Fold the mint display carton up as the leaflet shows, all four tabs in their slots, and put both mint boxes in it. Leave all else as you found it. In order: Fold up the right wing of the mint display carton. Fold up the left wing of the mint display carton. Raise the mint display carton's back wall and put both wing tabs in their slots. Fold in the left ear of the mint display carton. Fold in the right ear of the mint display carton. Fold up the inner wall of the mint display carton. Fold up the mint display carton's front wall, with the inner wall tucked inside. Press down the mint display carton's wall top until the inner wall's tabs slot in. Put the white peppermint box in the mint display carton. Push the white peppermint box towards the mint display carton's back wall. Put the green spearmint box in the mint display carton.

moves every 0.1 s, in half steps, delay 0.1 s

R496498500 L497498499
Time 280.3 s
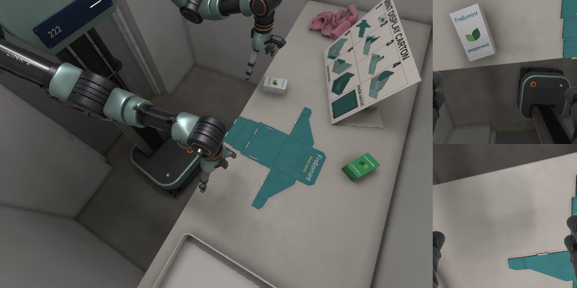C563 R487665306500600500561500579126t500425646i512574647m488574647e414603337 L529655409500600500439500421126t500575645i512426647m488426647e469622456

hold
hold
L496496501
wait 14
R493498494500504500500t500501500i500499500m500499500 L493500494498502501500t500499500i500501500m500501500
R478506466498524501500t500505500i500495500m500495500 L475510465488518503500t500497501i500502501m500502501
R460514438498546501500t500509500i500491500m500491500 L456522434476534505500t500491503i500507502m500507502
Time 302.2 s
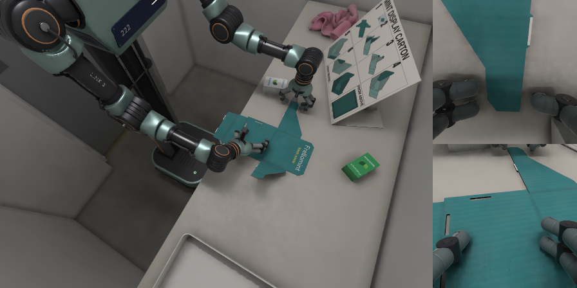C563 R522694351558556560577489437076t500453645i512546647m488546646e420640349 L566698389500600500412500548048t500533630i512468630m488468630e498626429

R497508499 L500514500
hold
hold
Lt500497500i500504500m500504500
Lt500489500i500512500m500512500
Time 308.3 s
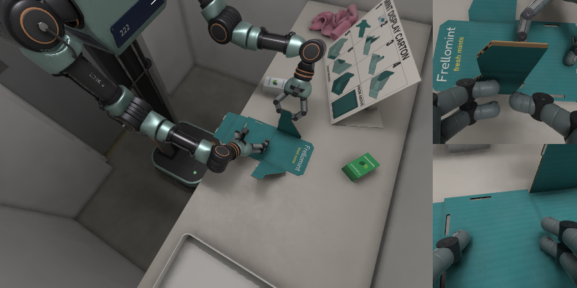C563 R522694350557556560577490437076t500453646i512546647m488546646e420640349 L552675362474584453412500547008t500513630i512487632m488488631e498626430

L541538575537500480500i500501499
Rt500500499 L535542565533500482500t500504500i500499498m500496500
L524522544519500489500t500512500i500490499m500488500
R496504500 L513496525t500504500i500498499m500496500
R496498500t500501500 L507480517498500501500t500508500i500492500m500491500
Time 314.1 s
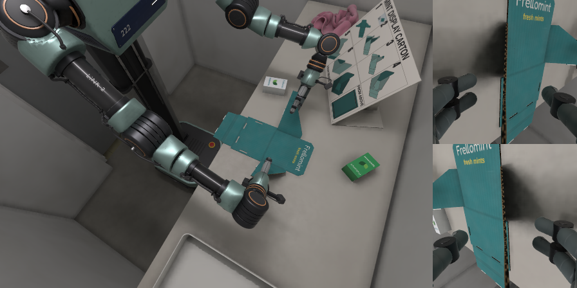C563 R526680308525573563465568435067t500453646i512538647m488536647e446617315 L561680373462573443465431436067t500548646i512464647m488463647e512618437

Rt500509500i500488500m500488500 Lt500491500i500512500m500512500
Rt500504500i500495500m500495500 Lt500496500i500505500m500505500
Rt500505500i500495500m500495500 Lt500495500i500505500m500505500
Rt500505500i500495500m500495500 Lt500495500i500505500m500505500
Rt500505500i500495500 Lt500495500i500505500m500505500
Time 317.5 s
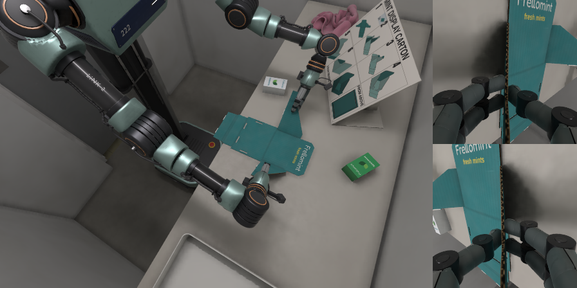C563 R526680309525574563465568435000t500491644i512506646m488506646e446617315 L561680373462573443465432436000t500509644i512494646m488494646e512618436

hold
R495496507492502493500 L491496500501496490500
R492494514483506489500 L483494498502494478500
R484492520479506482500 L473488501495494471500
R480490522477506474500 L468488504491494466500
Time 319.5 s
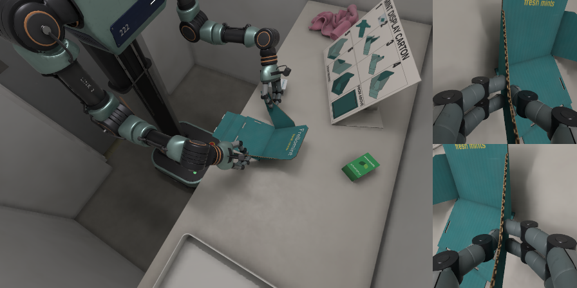C563 R511677324561574528494540408000t500491644i512505645m488506645e405642344 L540677377510574433427460444000t500509644i512495645m488494646e465642454

R489516534502500508500t500516492i500488495m500489495 L469516489505502504500t500485493m500511495
R494516531501502506500t500515492 L471514489503500505500t500486493i500510496
R496518530503504505500i500490496m500490495 L473516488501498506500i500509497m500511495
R496522530506504503500t500515493i500491497 L473522488501496506500i500508497m500510495
R500522530508506502500m500491496 L476522486498494508500
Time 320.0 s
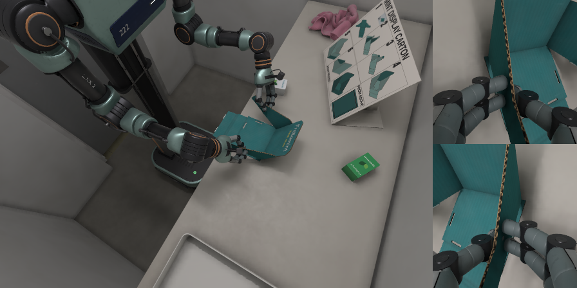C563 R509681332558576528489541409000t500490645i512505645m488505646e405642354 L533681375509575435429458443000t500510645i512495645m488494646e457642450

R502522529512508500500i500492497 L477522487494492510500t500485493i500508497
R502526529513510500500 L478524485492490511500
R503528526517510498500m500491496 L481526483489488513500
R502522520514508497500 L485520485490492510500i500509497
R501512511
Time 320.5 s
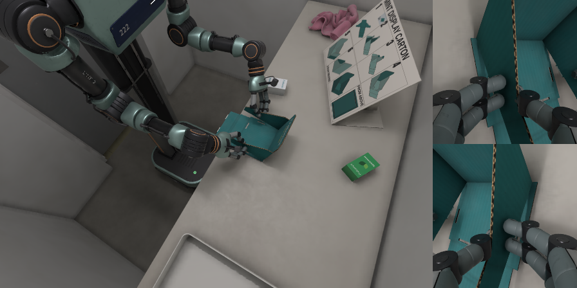C563 R509685337562573529483549414002t500488646i512507646m488508647e403642358 L528686372510572432438451439003t500512646i512492646m488492646e453642449

hold
hold
R503510514509504500500 L493506495495500507500
R504512523511510499500 L490508494493498508500
R501518522510508497500 L487514493492498507500
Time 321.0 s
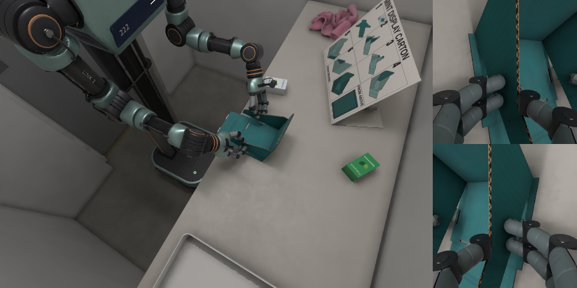C563 R509686338564572528480550416003t500488646i512508646m488509647e402642361 L528686371511571430440449438004t500512646i512492646m488491647e451642449

R498522517508506498500 L485518494494498506500
R495524512 L486520496
R495522507508498498500m500486494 L492518498496502505500
R496516505 L496514500495504503500
R497512504506494499500 L498512501495506503500
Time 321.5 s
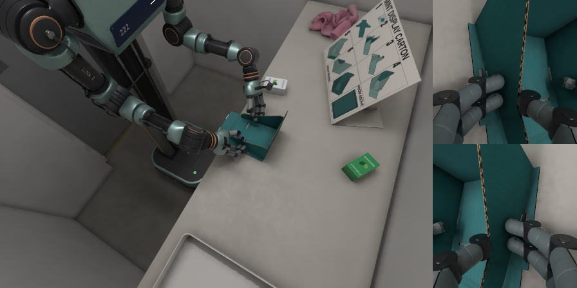C563 R508691341567570525476553418005t500487646i512509646m488510647e400642365 L525690371513569429442447438005t500513646i512491646m488491647e448642450

R496510500506490499500 L499510503496508505500
R495510496506488499500 L500508504497510506500
R495510496505488502500 L501508506498512505500t500481491i500510497m500512496
R495510496505488502500t500519490i500489497m500487495 L502508508497514504500
R495510498505488502500 L502508508497512504500
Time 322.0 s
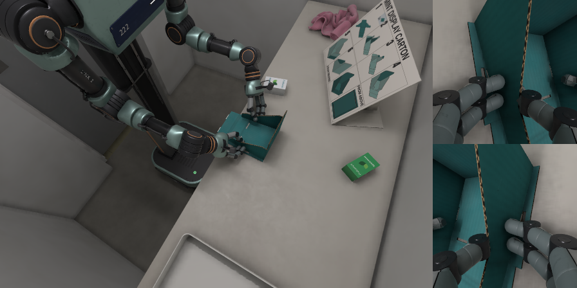C563 R508691340566569529481553417005t500487647i512508646m488509647e399642361 L526691372509568427439446442005t500514646i512492646m488491646e451642452

R495510498505490502500 L501508506498510505500
R495510498507490501500 L501508506500510504500
R496510500505490502500 L502508508499510503500
R496510500505490502500 L502510508497512504500
R496510500504490500500 L502510508498510505500
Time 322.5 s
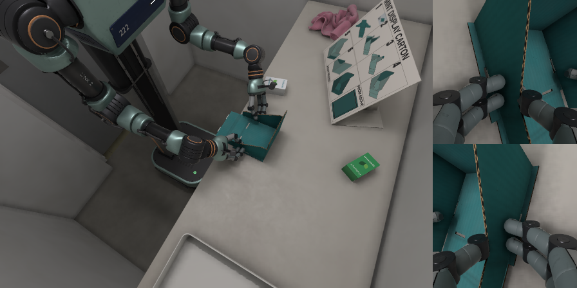C563 R507691338564569533487553416005t500486646i512508646m488508647e400642357 L527691373504568427435447446006t500515647i512492646m488492647e455643454

R499506503504496500500 L497506499498502505500t500480490i500508497m500511495
R501506506505504502500 L495506496499496503500
R501506511505506502500 L493506492497494504500
R504506511506504499500 L492508490497494504500
R504510507506500499500 L494510494498498505500
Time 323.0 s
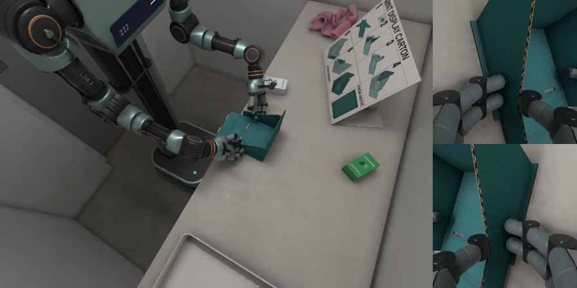C563 R507692339565569532485553416005t500486646i512508647m488509647e399642358 L527691373506568427436447445005t500514646i512492646m488491646e454643454

R501512502506496499500 L499512498498504505500
R501512502505494502500
Rt500521490i500491497 L499510498498504505500
R502506504 L497506499
R502502504 L497500499
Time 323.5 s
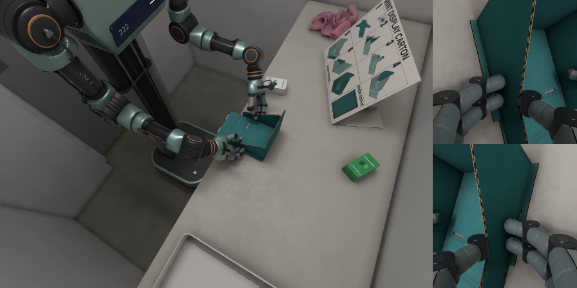C563 R507692339565569532485552416005t500486646i512508646m488508647e400642358 L527692373505568427435447445005t500514646i512492646m488491646e454643454

R502502504
hold
R500502504
hold
Rt500515493i500493498m500491496 Lt500485493i500506498m500509496
Rt500505498i500497499m500497499 Lt500495498i500502500m500503499
Rt500499500i500501500m500501500 Lt500501500i500499500m500499500
Rt500498500i500502500m500502500 Lt500501500i500499500m500499500
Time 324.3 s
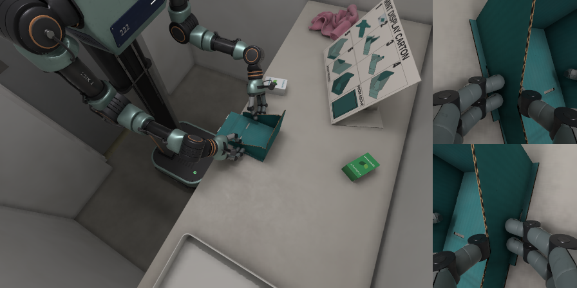C563 R507692339564569532485553416006t500486646i512509647m488509647e400642358 L526692373505568427436446445006t500514646i512491646m488490647e455643454

Rt500500499i500501500m500501500
Rt500499500i500501500m500501500 Lt500501500i500499500m500499500
Rt500494500i500508500m500508500 Lt500505499i500493500m500492500
Rt500494500i500509500m500509500 Lt500506499i500491500m500491500
Rt500497499i500508500m500509500 Lt500503499
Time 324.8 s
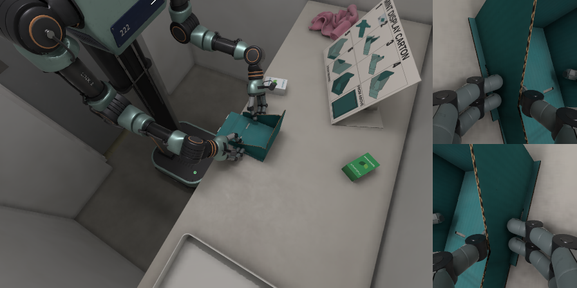C563 R507692339564569534486554417012t500482646i512512646m488512647e400642357 L526692373503568427436445446012t500517646i512488646m488488647e455643454

Rt500501499i500503500m500508500 Lt500499500i500497501m500498500
R497498499t500499500i500503500m500512501 L498496501t500502500i500496500m500495500
R487490493m500512501 L497488511i500497500m500495500
R475478488t500496500i500504500m500513501 L496478523t500504500i500496500m500495500
R466466484m500505501 L497466536t500503500
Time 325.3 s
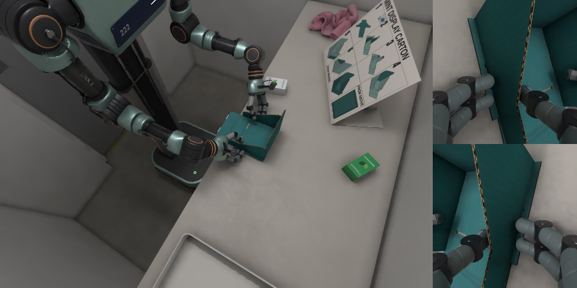C563 R506691339564569534486555417025t500479646i512520647m488522646e399642357 L526691374503568427436445446025t500521645i512480646m488479646e455643455

R463456479498496496500m500498501 L497462540501504497500t500504500i500496500m500496500
R488444477489472492500m500495500 L500478525503524489500
R518436474479450486500 L503500505506544481500t500504500i500496500m500496500
R532436462473442483500 L505506497505552477500t500504500i500496500
R532440455467440482500m500499500 L504502495504554477500t500504500i500496500m500496500
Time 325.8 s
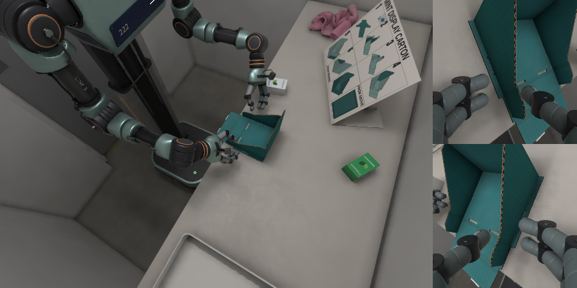C563 R503676333559569542511545411031t500476645i512523647m488524646e400642342 L526685381494570429420454461036t500527645i512474646m488474646e461642460

R537448448463444479500 L502498499502552478500t500504500i500496500
R546456447464448476500 L499494503500552479500t500504500i500496500m500496500
R565460465471444472500 L498490505498554480500t500504500i500496500m500496500
R578464492482440476500 L502490504497554481500t500504500i500496500m500496500
R579454519493438474500 L505488504492556481500t500504500i500496500m500496500
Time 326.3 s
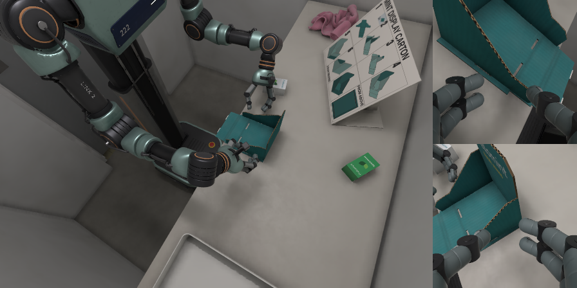C563 R517664321550570551564510424030t500476645i512523647m488523646e423636328 L526685381474573437404472507048t500533645i512469646m488468646e472641455

R567448534501440477500 L503486505491554484500
R535466526502464487500 L501490506494532489500i500498500
R508484511
R493494504499500498500
hold
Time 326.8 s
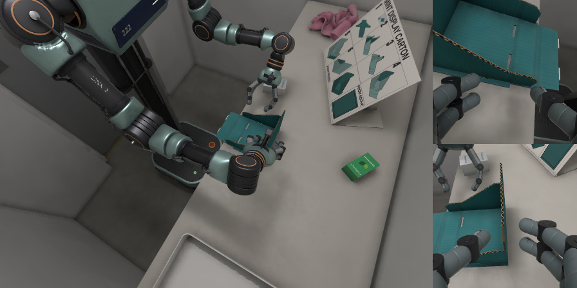C563 R528656326538565566587500450030t500476645i512523647m488523646e437629326 L527683381463574443409483537054t500536645i512466646m488465646e478640452

R497500499
hold
L500500500
R500500500 L498500501
R499500498 L498500501
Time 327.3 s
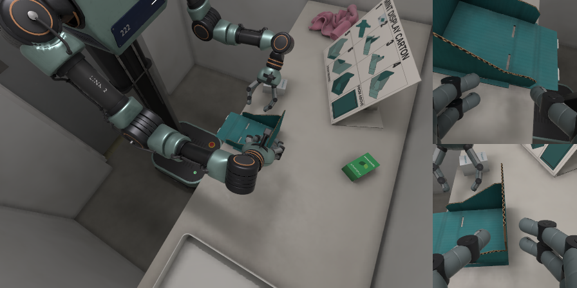C563 R528656326538565566586500450030t500476645i512523647m488523646e437629326 L527683381463574443409483537054t500536645i512465646m488465646e478640452

hold
hold
hold
R510520522t500501500i500499500
R519538540500498500500t500505499i500496499m500496499
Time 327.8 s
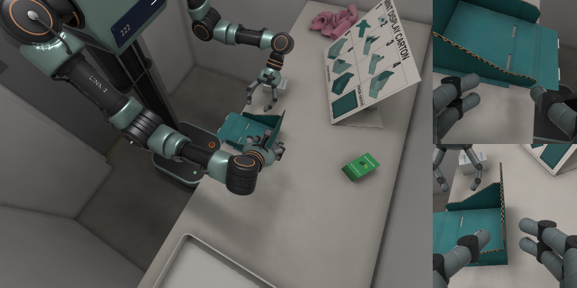C563 R529658327538565566586500450030t500476645i512523647m488523646e438629327 L527683381463574443409483537054t500536645i512465646m488465646e478640452

R520540541t500503500i500497500m500497500
R516528533t500504500i500495500m500496500
R506514519t500504501m500496501
Ri500496500m500496500
Rt500508497i500494498m500494498
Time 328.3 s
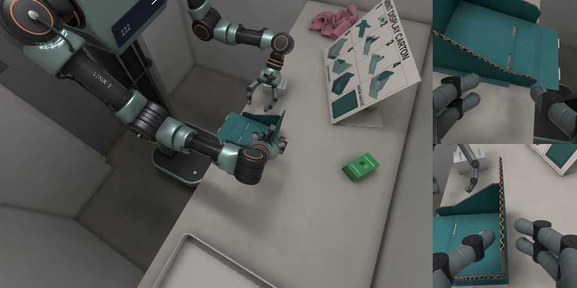C563 R533665334538565566587500451020t500481646i512518646m488518647e440629332 L527683382463574443409483537054t500536645i512465646m488465646e478640452

Rt500504500i500497500m500497500
Rt500504500i500496500m500496500
Rt500502501m500497501
Rt500504500i500496500m500496500
Rt500504500i500496500m500496500
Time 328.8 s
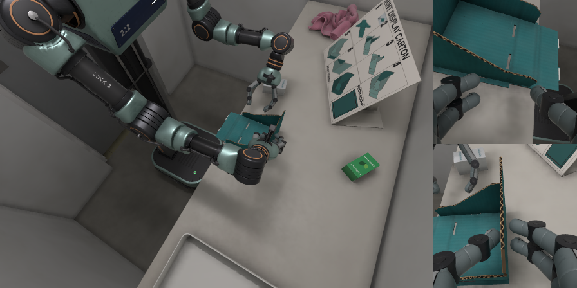C563 R533665334538565566587500451007t500488645i512512646m488512646e440629332 L527683381463574443409483537054t500536645i512465646m488465646e478640452

Rt500504500m500495500
Rt500504500i500496500m500496500
Rt500504500i500496500m500495500
Rt500499500i500499500m500501500
Rt500508496i500495498m500494497
Rt500516491i500489495m500487494
Rt500522487i500484492m500483491
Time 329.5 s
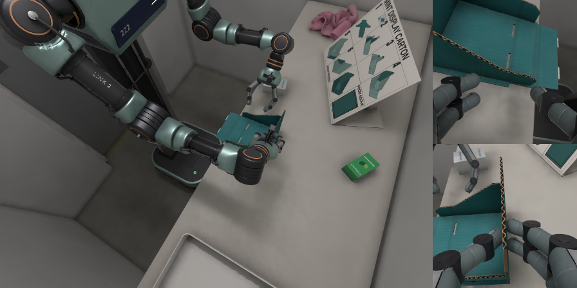C563 R533665334538565566587500451000t500492645i512508646m488508646e440629332 L527683381463574443409483537054t500536645i512465646m488465646e478640452

Rt500520488 L498500501
Rt500520489m500484492 L498508501
R498500501 L498518501
R496504502 L496522500
R495506503 L495520498
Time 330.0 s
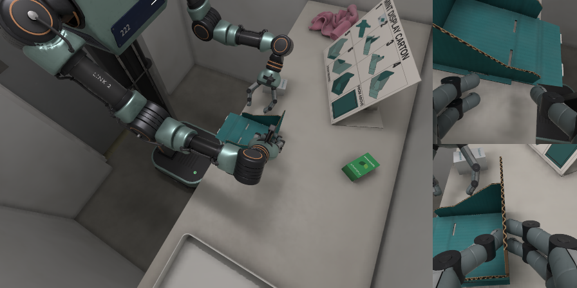C563 R533665334538565566587500450000t500493644i512507646m488508646e440629332 L527686381463574443409483537054t500536645i512465646m488465646e478640452

L497512499
R496506502
hold
L498498501
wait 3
L498496501
hold
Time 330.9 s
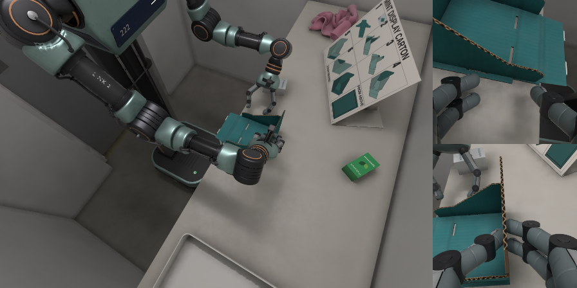C563 R532665334538565566587499450000t500493644i512507646m488508646e440629332 L526688381463574443409483537054t500536645i512465646m488465646e477640452

L498498501
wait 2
L492512490500498500500
L487522480500494500500t500499500
L483516477498484501500t500496500i500503500m500503500
L481506483494472501500t500498500i500502500m500502500
